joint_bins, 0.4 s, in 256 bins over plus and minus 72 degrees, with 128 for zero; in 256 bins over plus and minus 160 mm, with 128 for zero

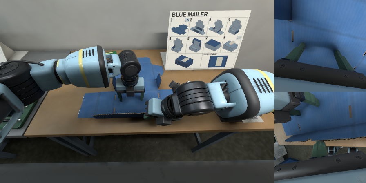R joints 107 41 -94 135 62 -62 101, 375 -42 912, 21 46 -86, 3 -88 -47, 0. L joints 106 16 -91 90 80 -86 77, 491 24 865, 1 0 -100, 3 -100 0, 89. Torso joints 418. Base. Head -1 52. Camera 180 -1 1318, 61 -1 -79, -1 -100 0

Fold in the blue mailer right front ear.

127 130 127 112 137 144 110 0 128 128 128 128 128 128 128 208 128 128 128 128 128 128
